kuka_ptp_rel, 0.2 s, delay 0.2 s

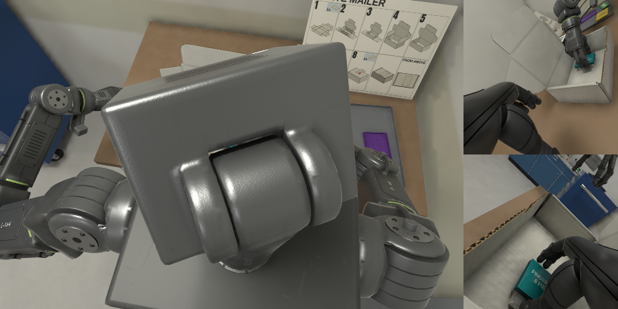R joints 45 17 -74 89 63 -54 -26, 423 82 831, 0 1 -100, 5 100 1, 57, tips 12 5 104, 20 75 105, 5 74 105, -9 35 48, -19 35 43. L joints -25 55 26 114 90 -63 -44, 396 367 952, 12 -12 -98, -70 69 -17, 81, tips 13 7 104, 17 -86 105, 4 -87 105, -11 -86 103, -23 -86 87. Torso joints 781. Base. Camera 3 9 1652, 41 6 -91, 16 -99 1

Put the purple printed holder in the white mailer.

R: PTP_REL {A1 1.03, A2 0.44, A3 0.50, A4 2.29, A5 -0.02, A6 -1.69, A7 1.88}
R: GRIP(60.4)
L: GRIP(80.0)
